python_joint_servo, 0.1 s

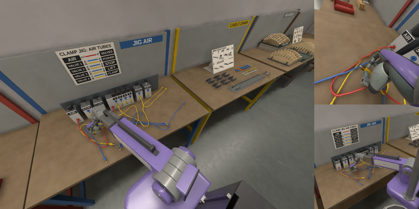R joints -10 82 94 25 -65 -33, 632 188 68, -27 4 -96, 75 64 -18, 0, tips 17 36 104, 19 58 104, 7 32 70, -8 29 64, -17 31 56. Torso joints 708. Base. Camera 17 121 838, 51 -45 -73, -66 -75 0
arm.servo_j([-0.167, 1.432, 0.094, 0.429, -1.134, -0.583])
arm.gripper.move(0.000)
arm.move_thumb(0.017, 0.036, 0.104)
arm.move_index(0.019, 0.058, 0.104)
arm.move_middle(0.007, 0.032, 0.070)
arm.move_ring(-0.008, 0.029, 0.064)
arm.move_little(-0.017, 0.031, 0.056)
torso.move(0.708)
base.move(0.000, 0.000, 0.000)

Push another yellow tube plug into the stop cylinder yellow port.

arm.servo_j([-0.163, 1.432, 0.093, 0.432, -1.136, -0.588])
arm.move_thumb(0.020, 0.053, 0.093)
arm.move_index(0.022, 0.043, 0.094)
arm.move_ring(-0.008, 0.029, 0.063)
arm.move_little(-0.017, 0.031, 0.057)
base.move(0.007, 0.028, 0.000)
